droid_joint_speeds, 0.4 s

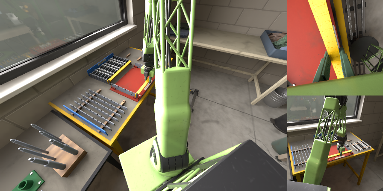R joints 18 26 134 -1 20 38, 575 -172 34, 0 0 -100, -83 -56 0, 24. Torso joints 559. Base. Camera 9 159 627, 58 -30 -76, -46 -89 0

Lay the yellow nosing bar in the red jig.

[0.00, -0.01, 0.00, 0.01, 0.01, 0.00, 0.62, 0.000, 0.000, 0.000, 0.000]
